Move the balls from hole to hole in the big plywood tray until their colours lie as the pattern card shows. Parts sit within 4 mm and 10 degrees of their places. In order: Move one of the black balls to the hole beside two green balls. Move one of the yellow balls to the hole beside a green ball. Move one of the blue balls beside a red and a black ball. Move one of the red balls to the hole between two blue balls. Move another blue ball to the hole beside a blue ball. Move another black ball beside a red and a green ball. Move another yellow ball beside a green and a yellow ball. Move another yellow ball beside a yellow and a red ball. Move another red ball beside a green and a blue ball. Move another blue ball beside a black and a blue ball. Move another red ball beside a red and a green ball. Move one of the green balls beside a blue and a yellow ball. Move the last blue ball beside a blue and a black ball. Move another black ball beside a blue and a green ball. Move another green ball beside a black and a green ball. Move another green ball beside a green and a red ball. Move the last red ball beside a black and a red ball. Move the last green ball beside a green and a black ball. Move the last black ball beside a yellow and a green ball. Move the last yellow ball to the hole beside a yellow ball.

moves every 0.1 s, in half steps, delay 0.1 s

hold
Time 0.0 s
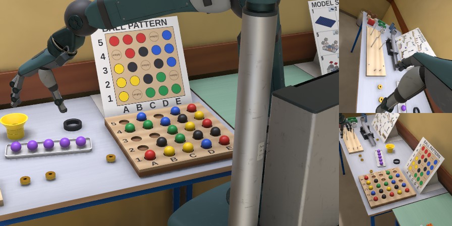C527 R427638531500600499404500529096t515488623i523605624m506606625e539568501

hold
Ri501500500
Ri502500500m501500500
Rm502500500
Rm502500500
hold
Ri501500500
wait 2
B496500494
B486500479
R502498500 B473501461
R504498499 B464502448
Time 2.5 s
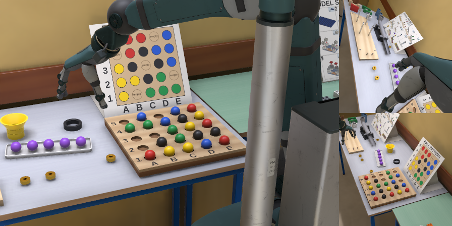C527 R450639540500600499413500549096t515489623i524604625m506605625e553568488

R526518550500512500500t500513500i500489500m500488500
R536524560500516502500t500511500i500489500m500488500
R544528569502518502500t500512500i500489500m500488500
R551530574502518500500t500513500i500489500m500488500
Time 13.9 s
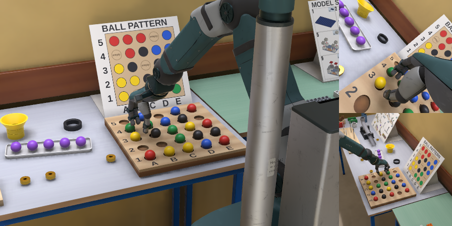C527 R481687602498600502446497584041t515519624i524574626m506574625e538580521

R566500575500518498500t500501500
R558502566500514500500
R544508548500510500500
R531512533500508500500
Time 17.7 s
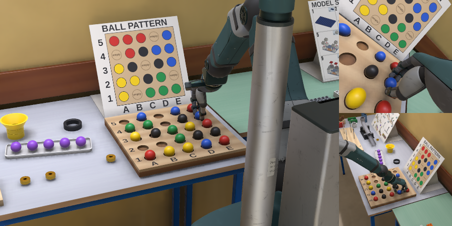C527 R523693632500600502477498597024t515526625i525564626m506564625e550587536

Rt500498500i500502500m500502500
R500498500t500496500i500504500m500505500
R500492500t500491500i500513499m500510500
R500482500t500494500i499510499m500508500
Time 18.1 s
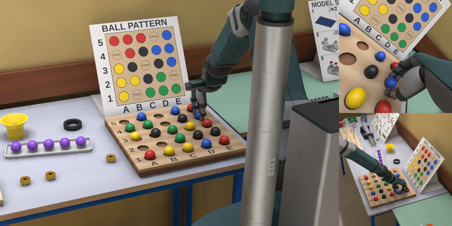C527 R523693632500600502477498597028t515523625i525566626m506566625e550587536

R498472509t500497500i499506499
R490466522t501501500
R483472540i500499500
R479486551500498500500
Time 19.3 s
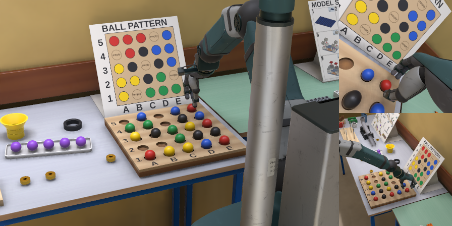C527 R518687645499600502476498597040t515519625i524574625m506574625e548593542

R500520500
R498534500m500496500
R498530500t500505500i500495500m500496500
R500516500t500505500m500496500
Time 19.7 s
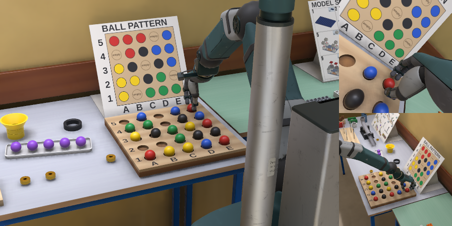C527 R518692645499600502476498597030t515525625i524570625m506570625e547594543

Rt500505500i500496500m500496500
Rt499500500i500501500m500496500
R500502500t500502499i500499500m501500500
Rt500506498i499497499m500499499
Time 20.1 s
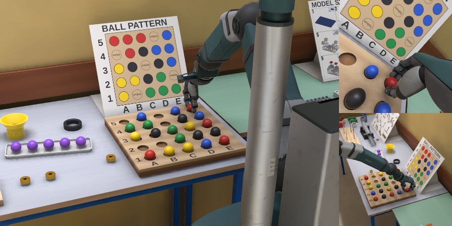C527 R518693645499600502476498597026t515527625i524567625m506566625e547595544

R500500500
R500496500
R500488500
R498476498502498500500
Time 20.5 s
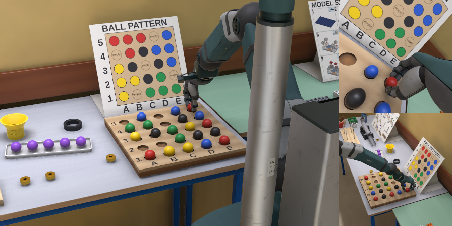C527 R518693645499600502476498597024t515528624i524567625m506567625e547595544

R484464493502496500500
R469458486500494500500
R444466476498490500500m500498499
R422478468498486500500t501505499
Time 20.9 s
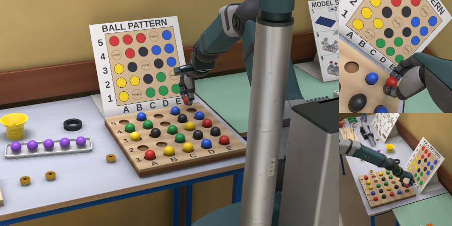C527 R513685643499600503473497596024t515528624i524567625m506567625e547592541

R413498464500484500500
R418514465500484500500m500498500
R436530474500488500500
R458540482t500506499
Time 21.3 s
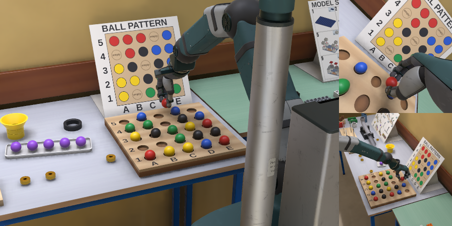C527 R496686636500600503462497592024t515528624i524567625m506567625e541591538

R478538490500496500500m500497499
R491526498500498500500
R498514498t501506499
hold
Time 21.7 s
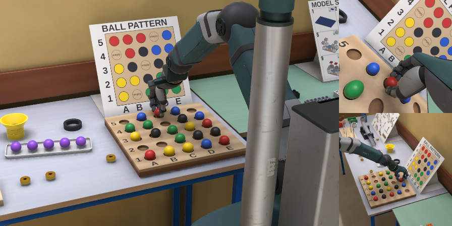C527 R492693635499600502460498591024t515528624i524567625m506567625e538594540

hold
hold
Rt500503500i500498500m500499500
R500502500t499500500i500499500m500500501
R500500500t500498500i500502500m500502500
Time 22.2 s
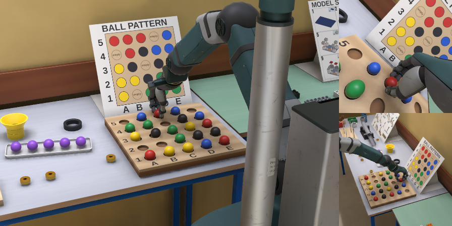C527 R492693634499600502460498592024t515528625i524567625m506567625e537594540

R500496500t500496500i500505500m500504500
R500488500t500492500i500508500m500508500
R504478501i500505500m500506500
R516470507500504500500m500503500
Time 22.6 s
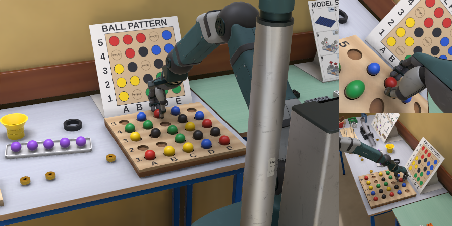C527 R492692634499600502460498592033t515524625i524572625m506571625e538594540

R531466514500506500500
R545476520500508500500
R551492523500510500500
R545504520500508500500
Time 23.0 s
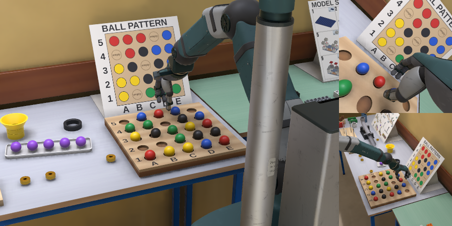C527 R498686637499600502463497593040t515519625i524574625m506574625e541591538

R531510512500506500500
R518510507
hold
hold
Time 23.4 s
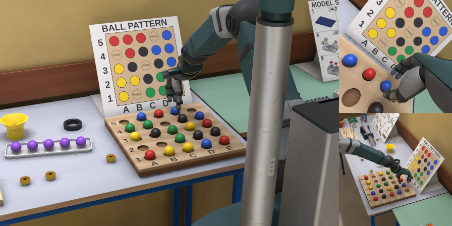C527 R505687640499600502468497595040t515519625i524574625m506574625e543592540

hold
R500518500t500507500i500495500m500495500
R500536500
R500532500t500507500i500495500m500495500
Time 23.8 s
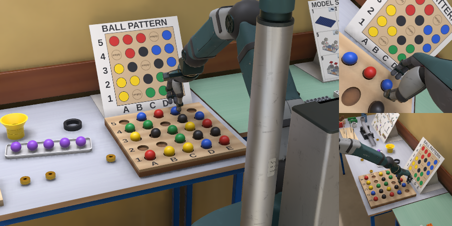C527 R505690640499600502468498595035t515522625i524572625m506572625e543593541

R500516500t500506500i500495500m500495500
Rt500506500i500495500m500495500
Rt500503500i500499500m500495500
Rt500503499i500499500m500499500
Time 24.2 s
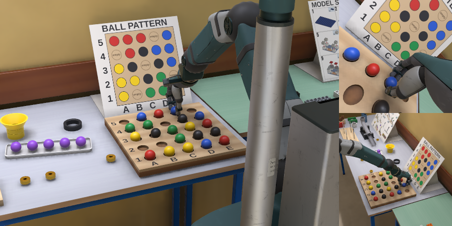C527 R505693640499600502468497595025t515527625i524567626m506566626e542594542

Rt501506498i499497499m500499499
R500500500t501508498i499495499m500499499
R500496500i499494499m500498499
R500484500
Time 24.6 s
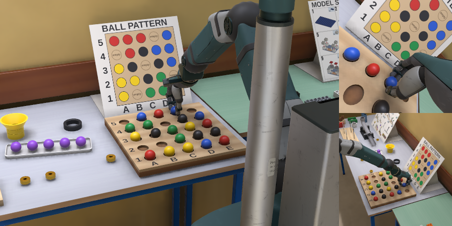C527 R505693640499600502468497595023t515529625i524568626m506566625e542594542

R506472501
R527466511500504500500
R549470521500510500500
R560494523500512500500
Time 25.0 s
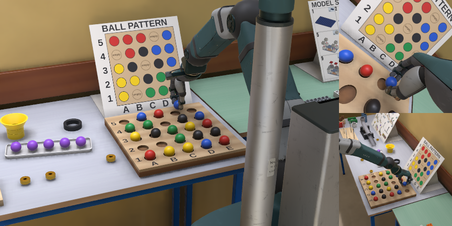C527 R509688642499600503470497595024t515528625i524567626m506566625e544592541

R555522520500510500500
R535534513
R514530508
R504518501
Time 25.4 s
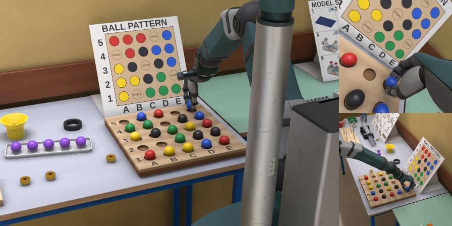C527 R518692645499600503476497597024t515528625i524567626m506566625e547594543

hold
hold
hold
R500500500t501506499i500496499
R500502500t500502500i500499500m500499500
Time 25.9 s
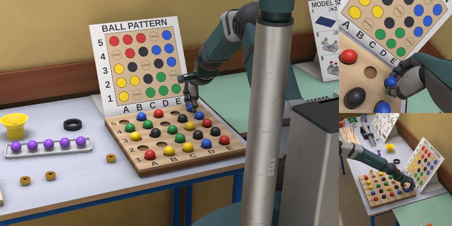C527 R518693645500600503476497597024t515528625i524567626m506566625e547595544

R500500500t500499500i500501500m500501500
R500496500t500497500i500504500m500504500
R500484500t500495500i500505500m500506500
R499472494t500491500i499508500m500509500
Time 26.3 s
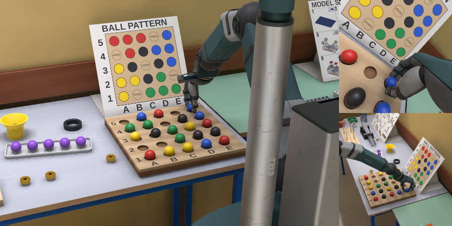C527 R518693645500600503476497597028t515526625i524569626m506568625e547595544

R491466473500498500500t500494500i499505500m500505500
R480468451500494500500
R473480436500492500500
R470494430498492500500i500499500
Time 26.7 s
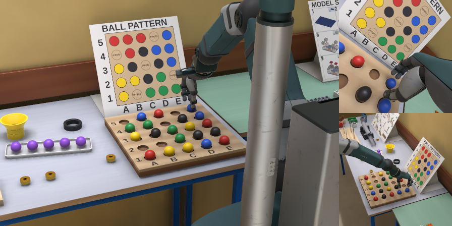C527 R515686638499600503473497596041t515519625i523575626m506575625e547589538

R475506444498494500500
R482512461498494500500
R490512480
hold
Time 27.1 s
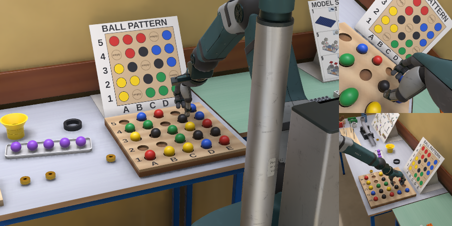C527 R511687627499600503469497595041t515519625i523574626m506575625e546584532

R498500498500500500500
hold
R500502500t501507500i500493500m500495500
R500518500
R500534500t500507499i500493499m500495500
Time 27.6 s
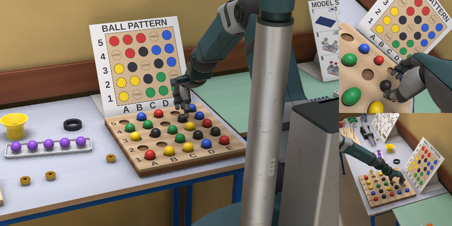C527 R510688627499600503468497595039t515520625i523573626m506574625e546584532

R498532500t500506499i500493499m500495500
R498516502t500505500i500494500m500495500
R500506500t500499500i501500500m500495500
Ri500501500m500495500
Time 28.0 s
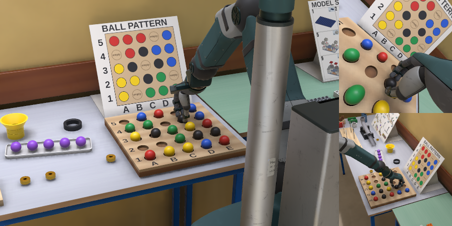C527 R510693627499600503468497595025t515527625i524565626m506567625e545586534

Rt500503499i500497499m500500499
Rt501509498i499494499m500499499
R500498500i499495499
R500494500t501508499
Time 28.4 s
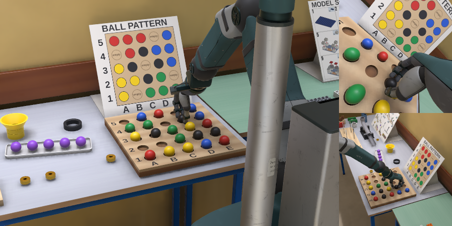C527 R510693627499600503468497595025t515526624i524565626m506565625e545586534

R500484500t501507499
R495474497500498500500
R473466489500494500500
R451468479500490500500
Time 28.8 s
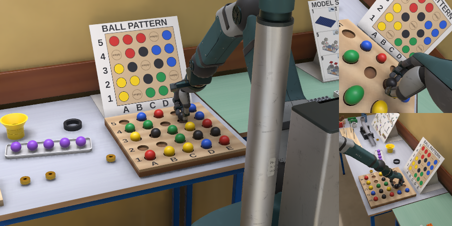C527 R510690627499600503468497595024t515526625i524565626m506565625e546585533

R442496475500488500500
R447522478500490500500
R467534486500494500500
R486530492
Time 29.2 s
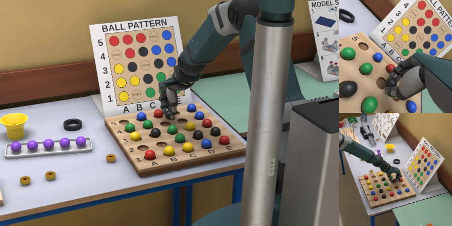C527 R499689622499600503461497592024t515526625i524565626m506565625e542585531

R496516499
hold
hold
hold
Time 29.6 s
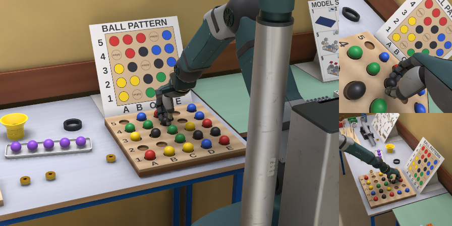C527 R497693622499600503460497591024t515526625i524565626m506565625e541586532

R500502500t500505499i500496499
Rt500502500i500499500m500499500
Rt500499500i500501500m500501500
R500496500t500497500i500504500m500503500
R500484500t500495500i500505500m500506500
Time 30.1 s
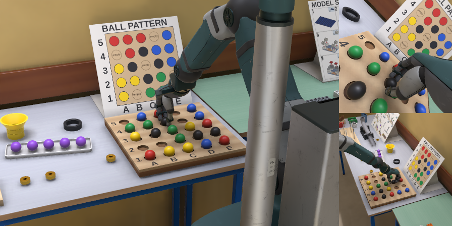C527 R497693622499600503460497591025t515526625i524566626m506566625e541586532

R506472497t500492500i500509500m500508500
R526466489500504500500t501495500i500506500
R549468480500508500500
R566480473500510500500
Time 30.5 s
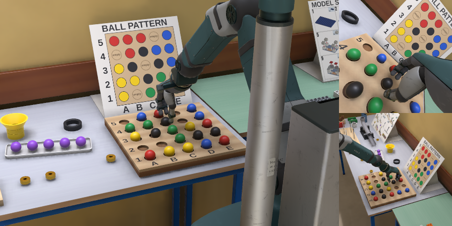C527 R500688621499600503461497592040t515519625i524574626m506573625e543583529

R570494472500510500500
R559506478498510498500t500501500
R542512486498506498500
R521510494
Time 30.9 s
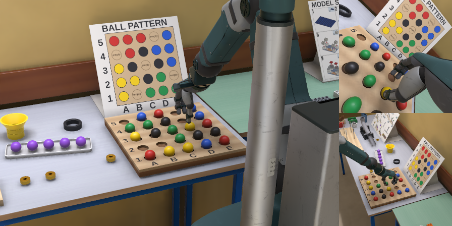C527 R513686615499600503468497595041t515519625i524574626m506575625e548578523

R508502498
R502500500500500500500
hold
R500504500t500506500i500493500m500495500
R502520502
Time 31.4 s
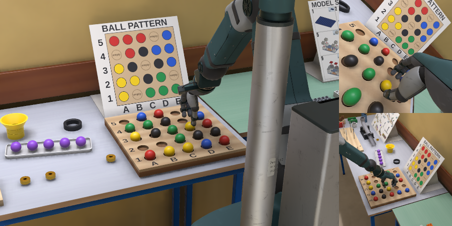C527 R516687614499600503469497595040t515520625i524574626m506575625e549578523

R502534502t500506500i500493500m500495500
R500530500t500505500i500493500m500495500
R500516500t500505500i500493500m500495500
Rt499500500i500497500m500495500
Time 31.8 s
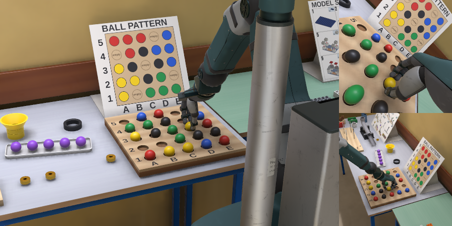C527 R516693614500600502469498595027t516526625i524566626m506569625e548580526

Ri499499499m500495500
R500502500t500506498i499495498m500499499
Rt501511498i499494499m500499499
R500500500t501509498i500495499m500500499
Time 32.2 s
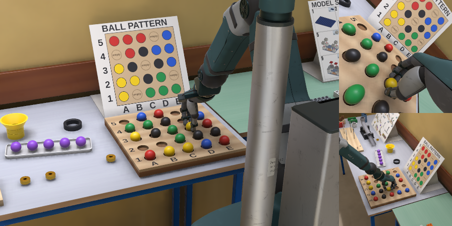C527 R516693614500600503469497595025t515525625i524564626m506565626e548580526

R500496500
R500486500m500498499
R497476496
R487464484500498500500
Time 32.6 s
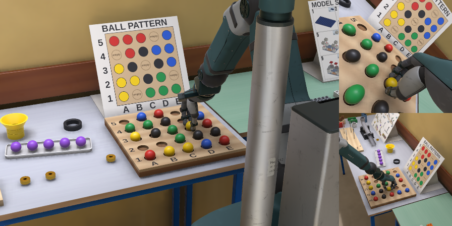C527 R516692614500600502469498595023t515527625i525564626m506566625e548580526

R473456469500494500500
R455464448500488500500
R440480432500482500500
R434498423500480500500
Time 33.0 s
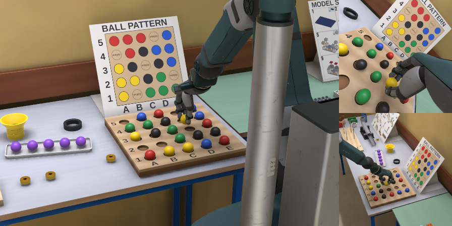C527 R510684607499600503464497593023t515527625i525564626m506566625e549576518

R434512425500480500500t502508498i498494498m500497499
R448530441498484500500
R464542460498490500500
R480540480i499494499
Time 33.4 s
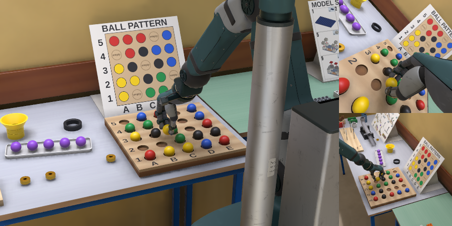C527 R498686593499600503451497587023t515526624i524564626m506566625e546574512

R490528492
R495516497
hold
hold
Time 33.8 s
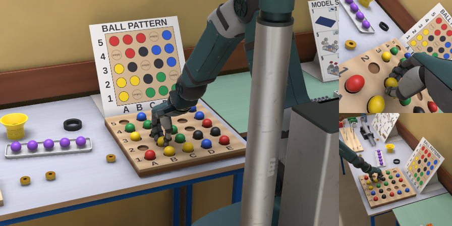C527 R495693590499600502450498586023t515527624i524564626m506565625e543576515

hold
R500500500t500504499i499497499m500499500
R500502500t500501500i500499500m500499500
R500500500t500498500i500502500m500502500
R500496500t500496500i500504500m500504500
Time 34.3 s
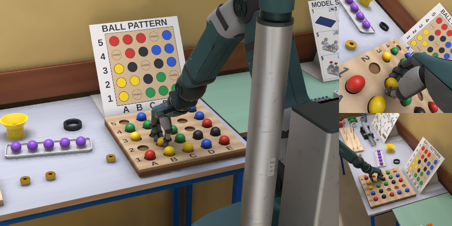C527 R495693590499600502450497586024t515526624i524564626m506566625e543576515

R500484500t500491500i500513499m500510500
R506472499t500494500i500511499m500507500
R527466491500504500500t500497500i500506499
R549468480500508500500
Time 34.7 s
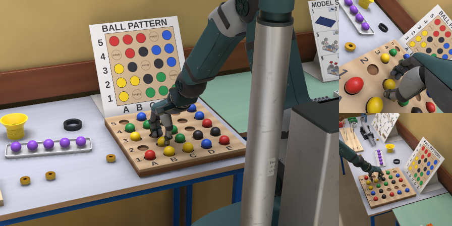C527 R496690590499600502450497586040t515519625i524574626m506574625e545575513

R566480473500510500500
R572496472500512500500
R559508478500510500500
R540512486500506498500
